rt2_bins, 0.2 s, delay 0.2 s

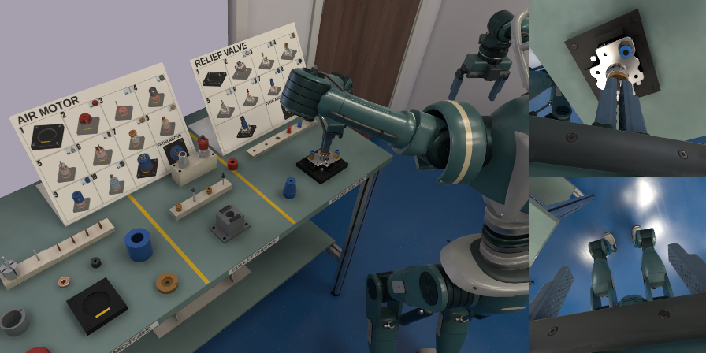R 351 -27 242, 0 0 -100, 0 -100 0, 110. L 343 375 82, 0 0 -100, 100 1 0, 5. Base. Camera -625 709 920, 71 -12 -70, -11 -99 5

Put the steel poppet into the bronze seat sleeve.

0 128 128 128 128 128 128 0 128 128 130 128 128 128 214 128 128 128
